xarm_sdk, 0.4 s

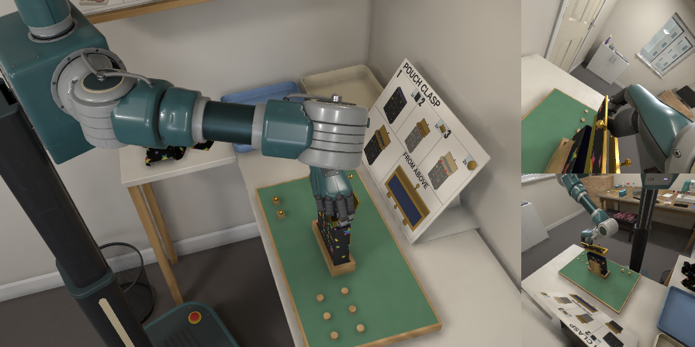R 400 -337 233, -9 -28 -96, -39 -88 29, 0, tips 14 41 123, 23 53 124, 7 54 125, -10 43 56, -22 42 51. Base. Camera -58 -823 1066, 34 61 -72, 82 -57 -9
arm.set_servo_cartesian([400.3, -337.1, 233.4, 163.1, -1.5, -23.3])
arm.set_gripper_position(0)
arm.move_thumb(13.8, 41.0, 123.0)
arm.move_index(22.8, 52.7, 124.3)
arm.move_middle(7.4, 54.0, 125.0)
arm.move_ring(-10.1, 43.1, 55.9)
arm.move_little(-21.8, 41.6, 51.2)
base.move(0.0, 0.0, 0.0)

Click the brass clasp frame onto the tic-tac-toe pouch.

arm.set_servo_cartesian([406.9, -334.5, 224.0, 160.4, -1.2, -16.7])
arm.move_thumb(15.8, 77.0, 101.9)
arm.move_index(18.6, 31.9, 112.9)
arm.move_middle(4.0, 34.7, 113.6)
arm.move_ring(-10.2, 43.4, 55.6)
arm.move_little(-21.1, 40.7, 52.0)
base.move(-0.1, -0.1, 0.0)
